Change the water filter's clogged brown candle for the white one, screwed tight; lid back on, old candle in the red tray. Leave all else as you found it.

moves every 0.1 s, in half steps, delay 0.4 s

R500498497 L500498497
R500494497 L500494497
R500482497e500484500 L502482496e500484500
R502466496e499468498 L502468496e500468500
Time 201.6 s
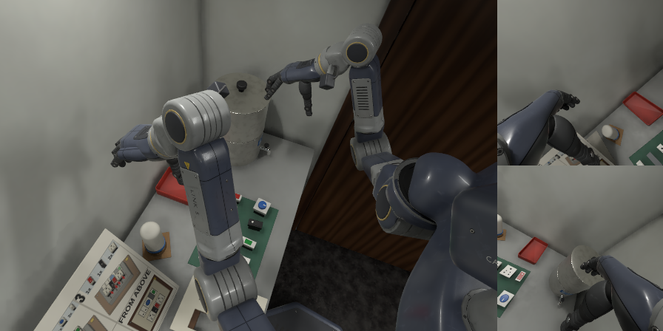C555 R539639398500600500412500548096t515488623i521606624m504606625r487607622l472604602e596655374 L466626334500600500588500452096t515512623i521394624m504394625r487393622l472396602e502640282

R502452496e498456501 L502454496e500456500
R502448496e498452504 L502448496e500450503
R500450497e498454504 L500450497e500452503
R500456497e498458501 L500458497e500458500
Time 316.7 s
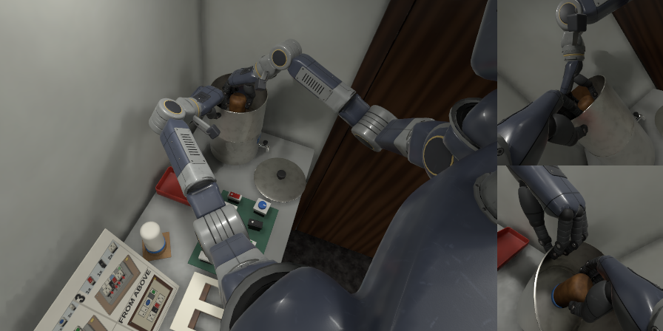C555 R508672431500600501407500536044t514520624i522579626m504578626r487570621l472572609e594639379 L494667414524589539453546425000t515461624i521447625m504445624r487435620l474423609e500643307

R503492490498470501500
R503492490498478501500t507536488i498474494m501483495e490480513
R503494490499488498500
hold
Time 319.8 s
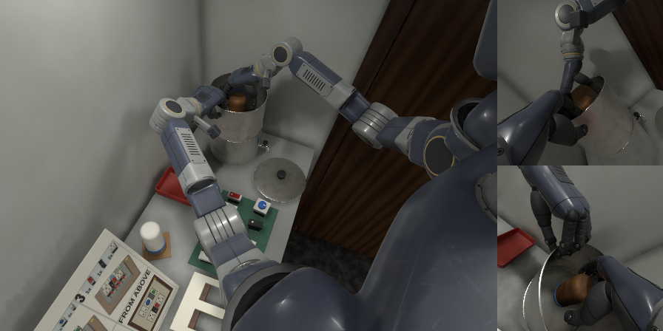C555 R508672431500600500406500534074t515503624i521591626m504591625r487591622l473591608e595638380 L494667414524589539453546425000t515461624i521446625m504445624r487435620l473423609e500642307

R499500498502538499500
R499498498502538499500
R496498498500538500500
R496500498500538500500
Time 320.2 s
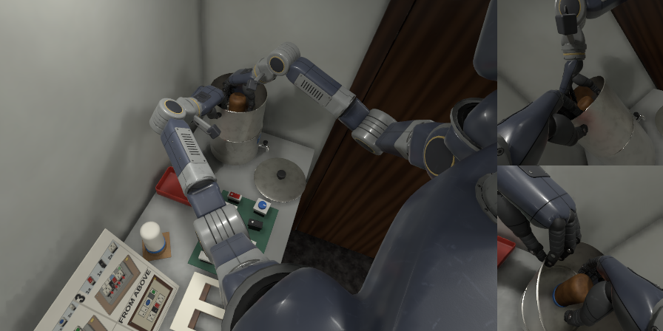C555 R508672431500600500420500560074t515503624i521591626m504591625r487591622l473591608e594641378 L494667414524589539453546425000t515461624i521446625m504445624r487435620l473423609e500642307

R499500498500538500500
R499500498500538500500
R499500498500538500500
R498500497502538499500
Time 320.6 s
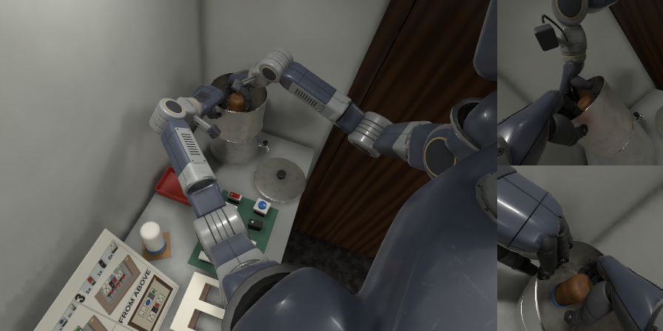C555 R508672431500600500440500580074t515503624i521591626m504591625r487591622l473591608e592642376 L494667414524589539453546425000t515461624i521446625m504445624r487435620l473423609e500642307

R498498497502538499500e472488507
R499498498500538500500
R502498499500538500500
R502500499500536500500 Lt504477490l500503500
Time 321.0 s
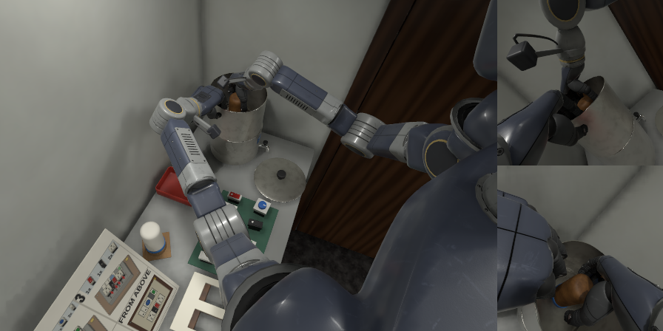C555 R508672432500600500466500594074t515503624i521591626m504591625r487591622l473591608e587642375 L494667414524589539453546425000t515461624i521446625m504445624r487435620l473423609e500642307

R500498497500528500500
R499498496500520497500
R500498497500512497500
R499498498500504500500
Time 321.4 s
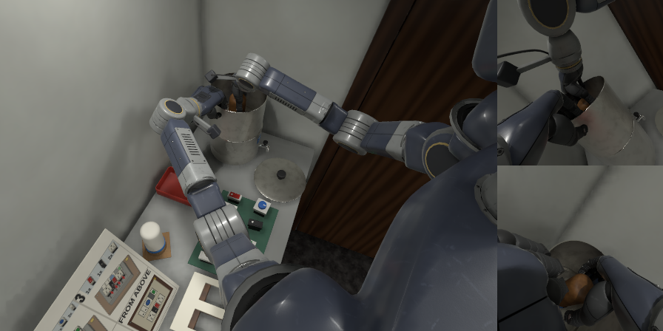C555 R508672432500600500495500600074t515503624i521591626m504591625r487591622l473591608e581640376 L494667414524589539453546425000t515461624i521446625m504445624r487435620l473423609e500643307

hold
hold
Rt500505500i500497500m500496500r500496500l500495501
Rt500506500i500496500m500495500r500495500l500495501
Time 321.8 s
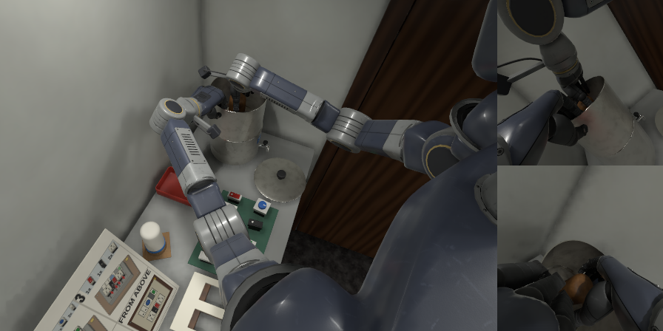C555 R508672432501600500511500599074t515503624i521591626m504591625r487591622l473591608e576639376 L494667414524589539453546425000t515461624i521446625m504445624r487435620l473423608e500643307

Rt500506500i500496500m500495500r500495500
Rt500505500i500496500m500495500r500495500l499501499
Rt500505500i500496500m500495500r500495500l499503498
Rt500505500i500496500m500495500r500495500l499503498
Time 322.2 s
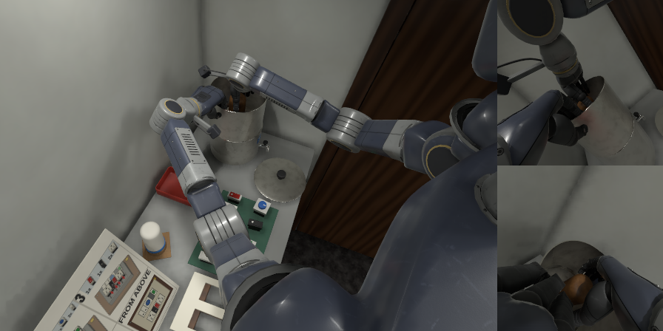C555 R508672432500600500511500599073t515503624i521591626m504591625r487591622l473591609e576639376 L494667414524589539453546425000t515461624i521446625m504445624r487435620l473423608e500643307

Rt500504500i500496500m500495500r500495500l499508498
Rt500504500i500495500m500495500r500495500
Rt500504500i500495500m500495500r500495500
Rt500504500i501500500m500499500r500495500
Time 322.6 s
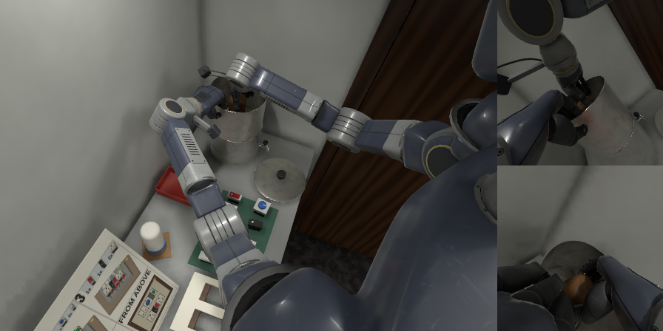C555 R508672432500600500511500599058t515511624i521585626m504583625r487583622l473583611e576639376 L494667414524589539453546425000t515461624i521446625m504445624r487435620l473423608e500643307

Rt499500500i500499500
Rt501514498i500492499m500496499
Rt502529493i499483497m501491498l500499500
Rt504538488i499478496m501488497l500498501
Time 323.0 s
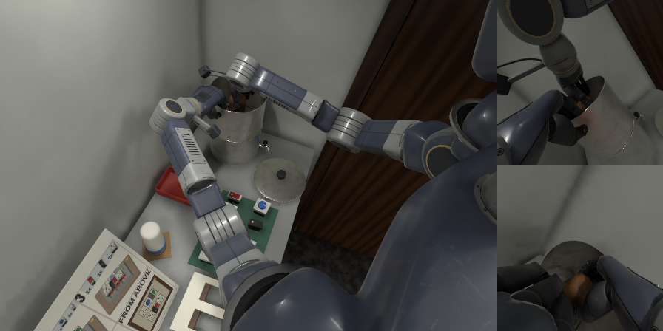C555 R508672432500600500511500599049t515516624i521580626m504578626r487577622l472590609e576639376 L494667414524589539453546425000t515461624i521446625m504445624r487435620l473423608e500643307

Rm501488497
Rt504537487i499477495m500486496r500498500l500498501
hold
Rl501500500
hold
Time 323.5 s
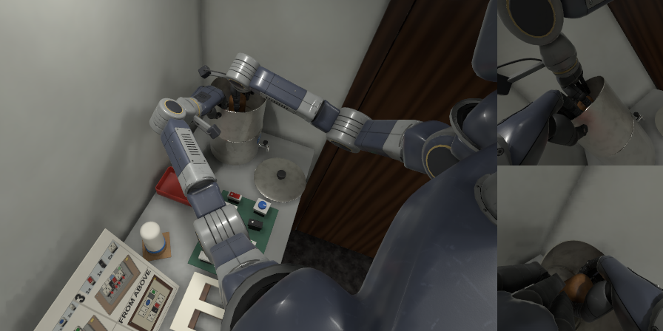C555 R508672432500600500511500599045t515519624i521580625m504578625r487574622l472589609e576639376 L494667414524589539453546425000t515461624i521446625m504445624r487435620l473423608e500643307

hold
R502498499500492500500
R502498499500482500500
R502498499500474500500
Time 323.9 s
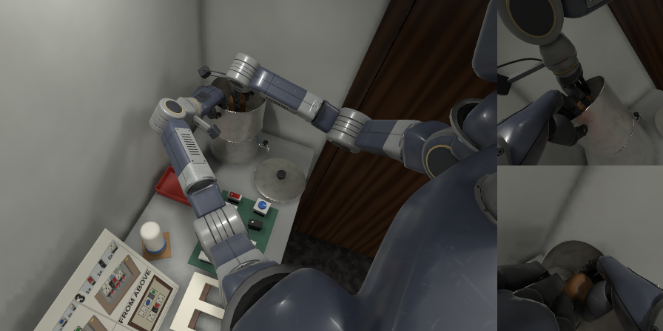C555 R508672432500600500511500599045t515520624i520580625m503578625r487572622l473588610e576639376 L494667414524589539453546425000t515461624i521446625m504445624r487435620l473423608e500643307

R502496496500466500500
R502496496500462500500
R500496497500462500500t501536487i500475495e531502504
R502496496501462502500
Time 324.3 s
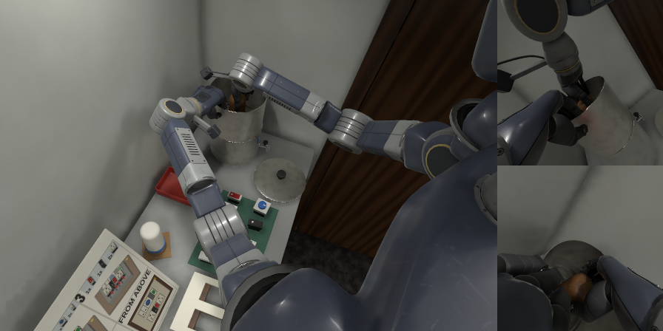C555 R508672432500600500502500600044t516520624i520580625m503578625r487572622l473588610e578639376 L494667414524589539453546425000t515461624i521446625m504445624r487435620l473423608e500643307

R502494496501462502500
R501494494500462500500
R501494494500460500500
R502494496500460500500
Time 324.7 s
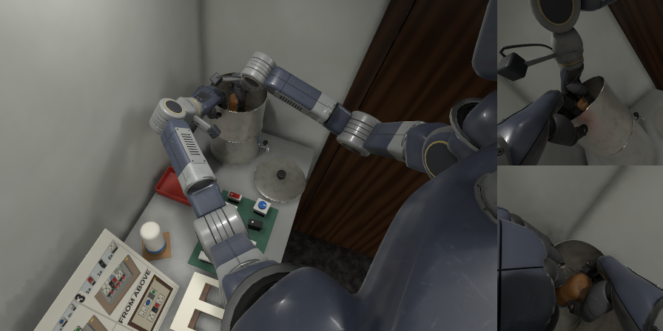C555 R508672432500600500474500597044t517520624i521580625m503578625r487572622l473588610e584641376 L494667414524589539453546425000t515461624i521446625m504445624r487435620l473423608e500643307

R503494495500462500500 Lm501513492l498503500
R503494495500462500500t500536488
R502494496500462500500
R501492494500462500500e513486513
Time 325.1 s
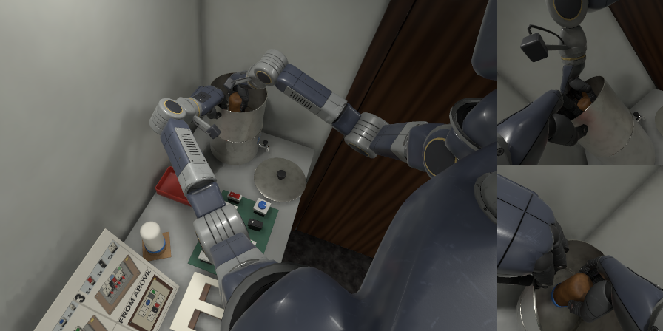C555 R508672432500600500447500585044t517520624i521580626m503578625r487572622l473588610e590642376 L494667414524589539453546425000t515461624i521446625m504445624r487435620l473423608e500643307

R503492495500462500500
R503492495498462501500
R502492496498462501500t502535488m502484496
R502492496500462500500
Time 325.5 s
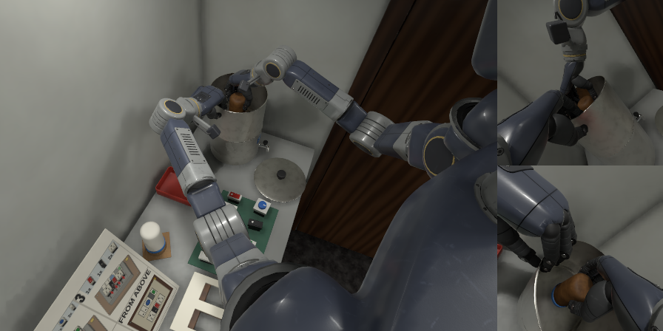C555 R508672431500600500425500567044t515521624i521581626m503579625r487572622l473588610e593642377 L494667414524589539453546425000t515461624i521446625m507445624r487435620l473423608e500643307

R502492496500462500500
R503492495500460500500
R503492495500460500500
R503492495499462498500
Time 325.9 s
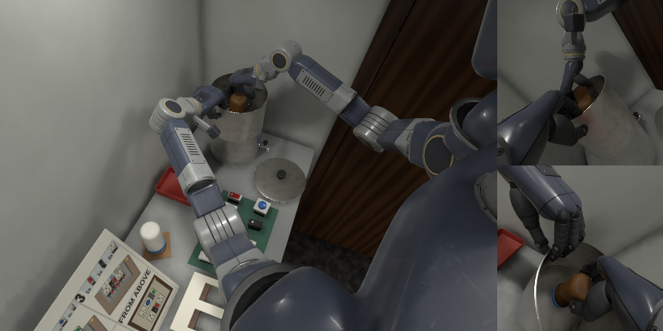C555 R509672431500600500410500543044t514521624i521581626m504579626r487572622l473588610e595639379 L494667414524589539453546425000t515461624i521447625m507445624r487435620l473423608e500643307

R503492495499464498500
R502492493498470501500t505535488 Lm498514492l499504500
R501492494498478501500
R501492494499486498500 Lm500513492
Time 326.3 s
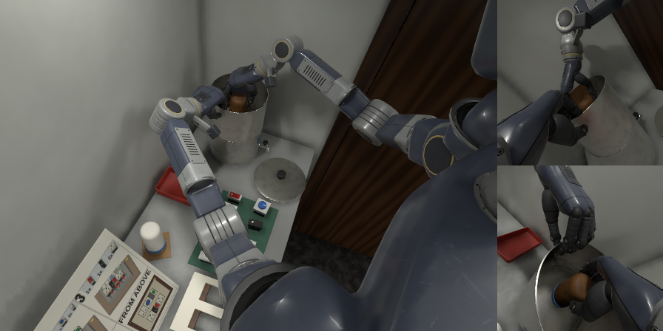C555 R509672431500600501401500515044t513521624i521581626m504580626r487572622l473588610e594636381 L494667414524589539453546425000t515461624i521447625m507445624r487435620l473423608e500643307

Lm503510494
hold
Rt506535488 Lm503511493
Lt504482493i500506498m502509495r500503499l500503500
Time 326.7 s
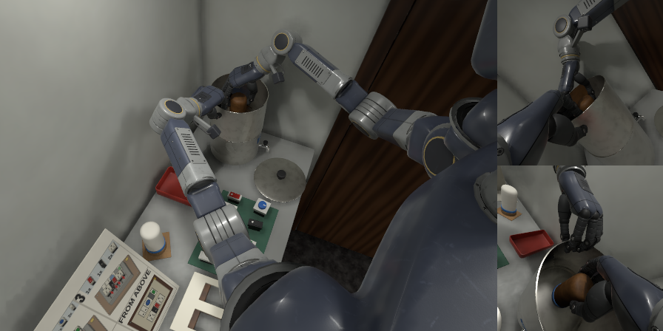C555 R509672432500600500400500495044t513521624i521581626m504580626r487572622l473588610e591633384 L495667414525589539452546425000t514461624i521447625m501445624r487435620l473423608e500643307

Lt501494498i500502499m500503498r500501500l500501500
Lt499501500i500499500m499499500r500499500l500499500
Lt499502500i500498500m499498500r500498500l499498500
Lt500503500i500497500m499497500r500497500l499497500
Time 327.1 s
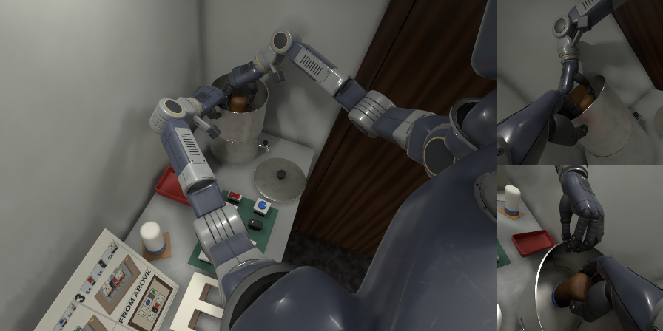C555 R509672432500600501400500494045t513521624i521581626m504580626r487572622l473588610e591632384 L494667414525589539453546425000t515461624i521447625m504445624r487435620l473423608e500643307

Lt500504500i500496500m499496500r500496500l499497500
Lt501513500i500487500m499488500r500491501l499490500
Li500487500m501490500l499491501
Rt505536487 Lt500508500m500493500r500494500l500495501
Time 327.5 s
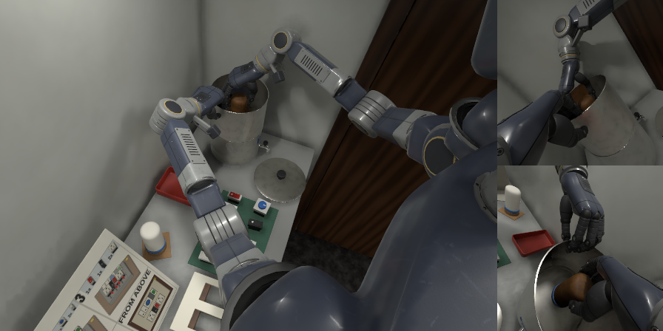C555 R509672432500600500400500494045t515521624i521581626m504579626r487572622l473588610e591632384 L494667414525589539453546425005t514464624i521445625m503442624r487433621l474421608e500643307

Lm501498501r500499500l500503501
Lm501499501r500503500l500506500
Lr500505500l500507500
Lr500505500l499504500
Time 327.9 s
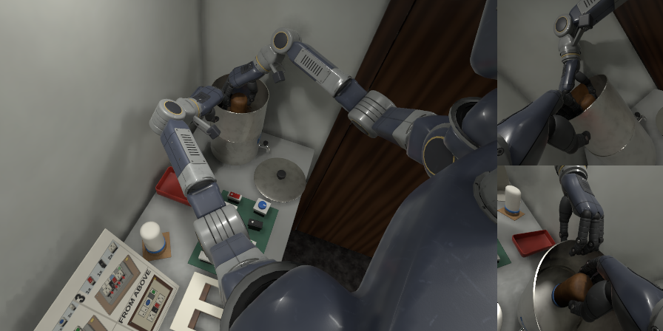C555 R509672432500600500400500494045t515520624i521580626m504579626r487572622l473588610e591632384 L494667414525588540454547425028t515475624i521432625m503432624r487424622l472409609e500643307

Ll500505500
Lr500502500l500506500
Ll500506500
R502494496
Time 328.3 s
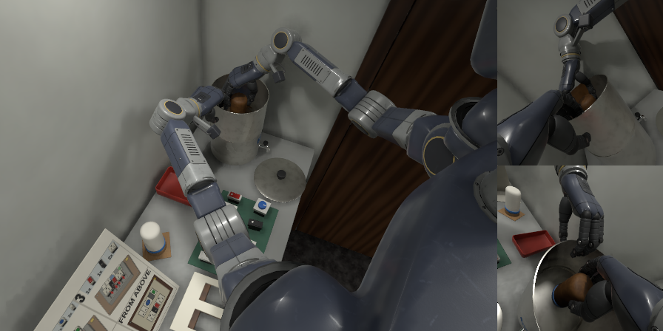C555 R509672431500600500400500494045t515520624i521580626m504579626r487572622l473588610e591632384 L494667414525588540454547425031t515477624i521430625m504430625r487427621l473417609e500643307

Ll500504500
Rt506535487m500484495
R503494495 Ll499504500
R503492495 Ll499504500
R503490495
R502488496
R502488499
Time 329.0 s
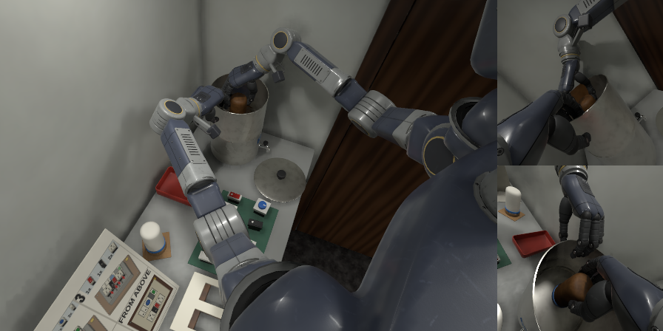C555 R509671431500600500400500493044t516521624i521581626m504579626r487572622l473588610e591632384 L494667414525588540453547425031t515476624i521430625m504430625r488430621l473421609e500643307

Rt502535488
R502488499 Ll498503501
hold
hold
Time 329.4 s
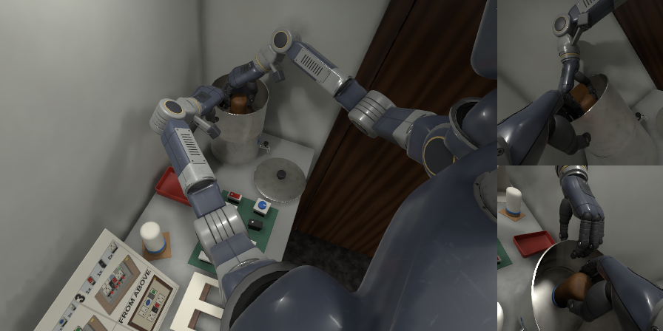C555 R509671431501600500400501493044t518521624i521581626m504578625r487572622l473588610e591632384 L494667414525588540453547425031t515476624i521430625m504430625r488430621l473422609e500643307

hold
Rt500535488 L498498497t500509500i500490500m500491500r500491500l498493500
L498496497t500513500i500487500m500487500r500487500l497490500
L496492498l499490499
L496490498l499494499
L496490495l501498500
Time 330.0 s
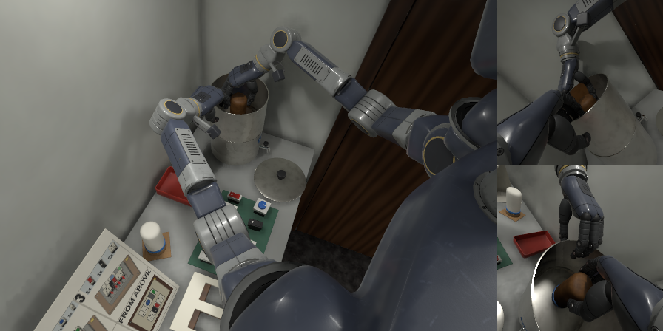C555 R509671431501600500400501493044t518521624i521581626m504578625r487572622l473588610e591632384 L494667414525588540453547425031t515476624i521430625m504430625r488430621l473423609e500643307

hold
L499496496l501503500
R500492497 Ll500502500
hold
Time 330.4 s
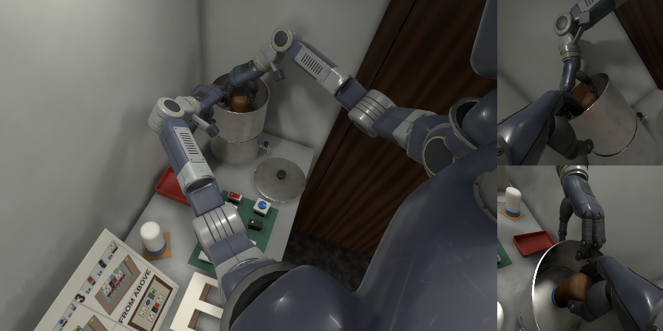C555 R509670431501600500400501494044t517520624i521580626m503578625r487572622l473588610e591632384 L493666415525588540454547425056t514489624i521418625m504418625r487417621l471411609e499642307

Ll500502500
hold
hold
hold
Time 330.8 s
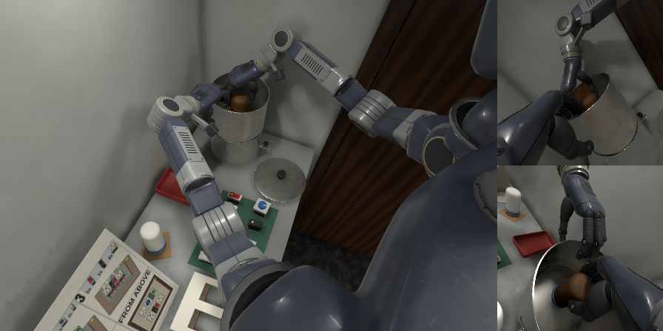C555 R509670431501600500400501494044t516520624i521580626m503578625r487572622l473588610e591632384 L493665415525588540454547425057t514490624i521418625m504417625r487417621l472413609e499642308

hold
L501496494
L501494494
Rt501536487m501485496
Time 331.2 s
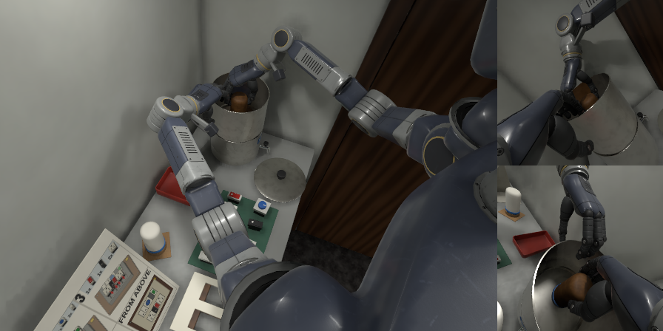C555 R509670431501600500400501494044t516520624i521580626m503578625r487572622l473588610e591632384 L493665415525588540454547425057t514490624i521418625m504417625r487417621l473414609e499642308

hold
hold
hold
hold
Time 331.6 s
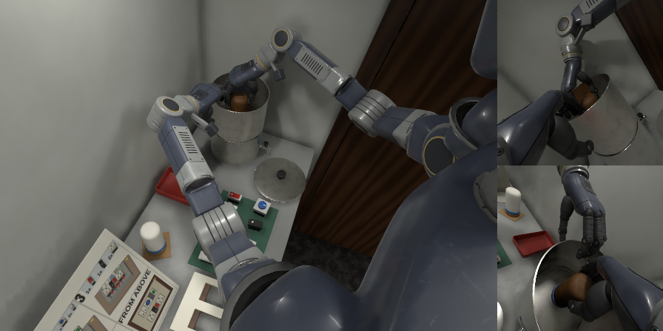C555 R509670431501600500400501494044t516520624i521580626m503578625r487572622l473588610e591631384 L493665414525588540454547425057t514490624i521418625m504417625r487417621l473414609e499642307

R501494494 Lt501498501i500501501r500505500l500505500
R501496494 Lt501490500i500505501m500503500
R501498494 L502500496t500496500i500503500r500503500l500503500
R499498496 L505502496t500493499i500504499m500503499r500501500l500501500
R500500497 L506500495t501483497i499510499m500507499
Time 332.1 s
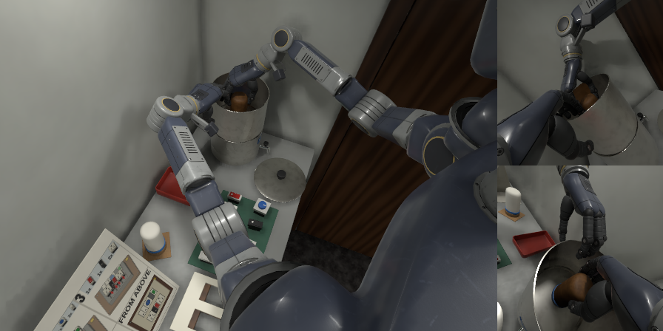C555 R509670431501600500400501494044t515520624i521580626m504579625r487572622l473588610e591631384 L493665414525588540454547425057t514490624i521418625m504417625r487417621l473414609e499642307

R502498496 L505498493t500497500i500502500m500501500
R502498496 L504498492t500506501i500498501m500500501
R499494496
R501494494 L502500493i500498500
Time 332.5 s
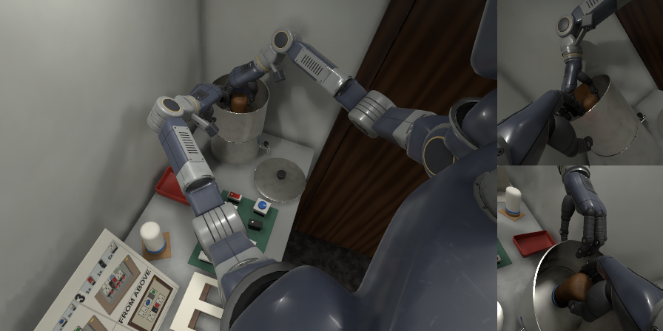C555 R509671431501600500400501494044t515520624i521580626m504579626r487572622l473588610e591632384 L493665414525588540454547425047t515483624i521422625m504420625r488421621l473419609e499642307

R501496494
hold
hold
R501500494t502527492i499481496m501488497
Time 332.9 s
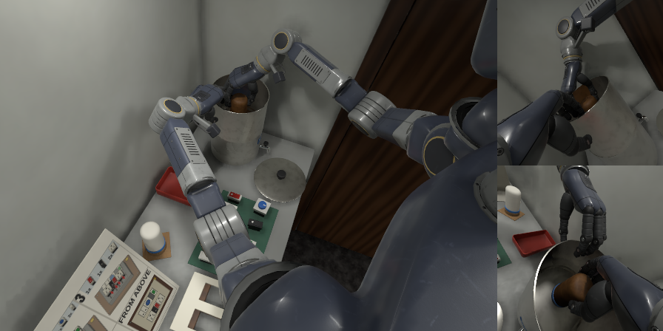C555 R509672431500600500400500494044t515520624i521580626m504579625r487572622l473588610e591632384 L494666414525588540454547425044t515482624i521423626m504422626r488421621l473420609e500643307

Rt500510498i499493499m501496499
Rt500499500i500501500m500501500r500501500l500501500
Rt500498500i500502500m500502500r500503500l500502499 L500498497
Rt500498500i500503500m500503500r500504500l500503499
Rt501497500i500504500m500504500r500505500l500505498
Rt501486500i500511500m500511500r500514500l500510496
